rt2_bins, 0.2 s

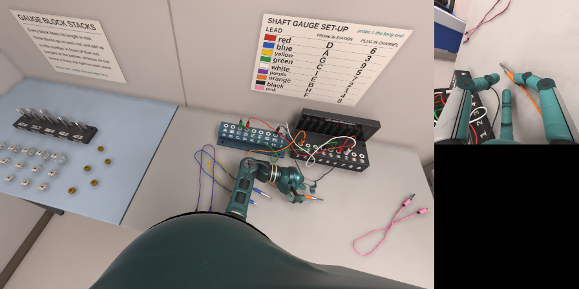R 307 -388 903, -30 -71 -64, 25 59 -77, 30, tips 0 -23 153, 20 12 152, -20 11 153. Base. Camera 100 -14 1620, 55 -11 -83, -20 -98 0

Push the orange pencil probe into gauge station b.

0 122 120 119 128 128 128 204 128 128 128 128 128 128 128 128 128 128 128 128
